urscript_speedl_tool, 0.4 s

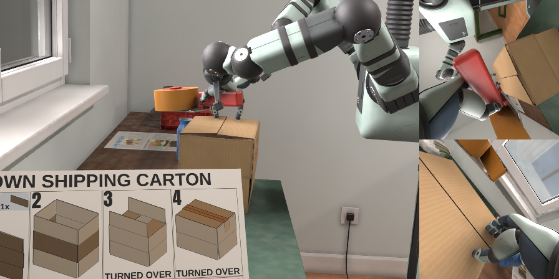R 63 305 1707, -1 100 0, -100 -1 5, 46, tips 14 11 105, 18 70 105, 4 70 105, -10 71 102. L 7 223 1456, -54 56 63, -76 1 -65, 15, tips 13 -25 104, 19 -53 105, 3 -53 105, -10 -52 102. Base. Camera 1274, 1 22 98, 100 -4 0

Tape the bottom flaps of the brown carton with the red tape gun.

speedl(in_tool([-0.002, 0.008, 0.000, 0.01, 0.00, 0.03]), a=5) # right
rq_move(104) # right
set_thumb([0.000, 0.000, 0.000]) # right
set_index([0.000, 0.000, 0.000]) # right
set_middle([0.000, 0.000, 0.000]) # right
set_ring([0.000, 0.000, 0.000]) # right
speedl(in_tool([0.000, 0.000, 0.000, 0.00, 0.00, 0.00]), a=5) # left
rq_move(255) # left
set_thumb([0.000, 0.000, 0.000]) # left
set_index([0.001, 0.003, -0.003]) # left
set_middle([0.000, 0.000, 0.000]) # left
set_ring([0.000, 0.000, 0.000]) # left
set_base([-0.010, -0.010, 0.024])
